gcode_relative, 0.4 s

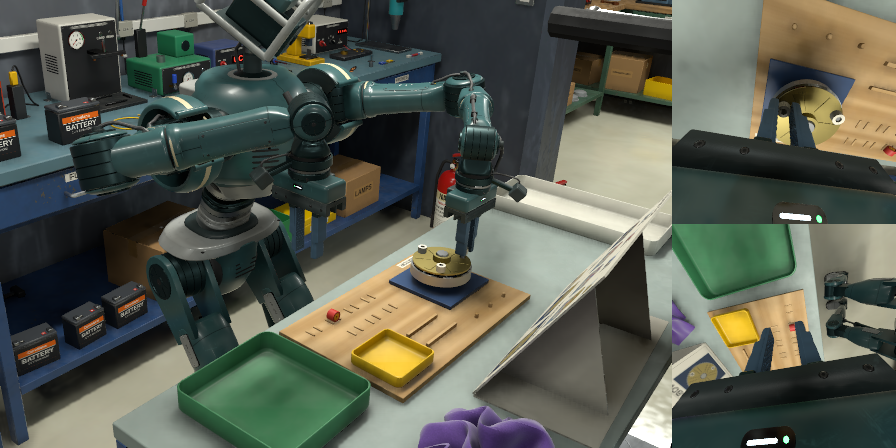R 426 -263 1069, 0 0 -100, -100 0 0, 30. L 510 94 968, 0 0 -100, 0 -100 0, 16. Base. Camera 1088 -1006 1575, -57 70 -42, 76 65 4

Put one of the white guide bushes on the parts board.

T2 G91 G1 X-10.2 Y-49.4 Z22.9 A0.0 B0.0 C0.0 S0.0
